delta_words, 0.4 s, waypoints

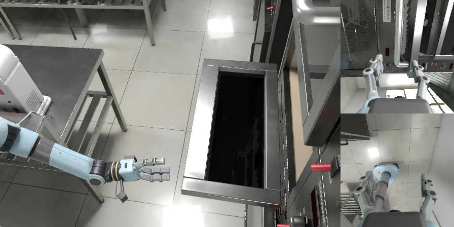R -39 825 -287, 0 100 0, -19 0 -98, 104. L -106 869 449, 100 -8 -1, -8 -100 1, 71. Camera 1125, -8 79 61, 99 10 0

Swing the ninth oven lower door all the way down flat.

R right 0 L left 13 down 1 tipaway 0 open 33
